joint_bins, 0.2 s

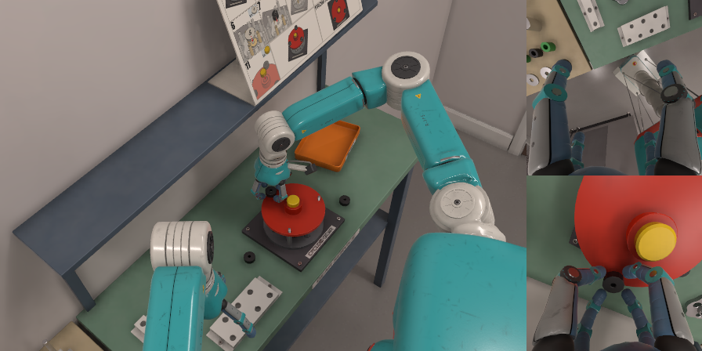R joints 71 87 -76 108 -90 74 167, 441 -426 98, 9 -4 -99, 63 78 3, 33, tips 0 -23 123, 23 0 123, 0 23 123, -24 0 123. L joints 116 32 -74 81 -63 97 -15, 419 17 322, 0 0 -100, 0 -100 0, 126, tips 0 73 123, 73 0 123, 0 -73 123, -73 0 123. Torso joints 457. Camera 197 328 1100, 21 -61 -77, -96 -27 -5

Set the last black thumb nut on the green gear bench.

128 128 128 128 128 128 128 52 128 131 128 125 128 128 128 125 128 131 128 129 128 128 128 128 128 128 128 255 128 128 128 128 128 128 128 128 128 128 128 128 128
